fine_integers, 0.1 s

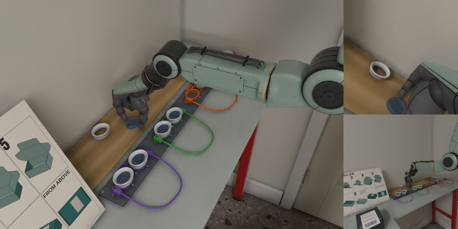R 661 4 773, 0 0 -100, 100 -9 0, 24, tips 20 26 148, 20 86 150, 8 52 89, -13 48 80. Base. Camera 218 587 1428, 36 -66 -66, -88 -47 0
66060,388,77345,23215,21128,15,2361,1964,2633,14822,1967,8569,15035,814,5239,8939,-1337,4836,7982,0,0,0

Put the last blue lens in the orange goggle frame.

66056,389,77227,23219,21132,6,1860,1962,2972,14928,2067,8013,15032,795,5230,8898,-1336,4853,7954,-5,0,1
